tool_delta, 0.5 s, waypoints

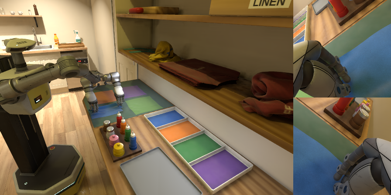R -386 668 1060, 0 100 -1, 48 0 -88, 3, tips 17 41 133, 25 60 135, 6 60 134, -11 43 70. L -220 671 1168, 0 100 0, -49 0 87, 0, tips 18 -44 133, 25 -60 135, 6 -60 134, -11 -44 70. Base. Camera 699, 1 46 89, 100 -2 0

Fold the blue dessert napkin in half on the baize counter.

R501501510500500500503t500498502i501502500m500502501r500500501 L498499508500500500505t500504502i500499501m500499502r500501502 B500500500
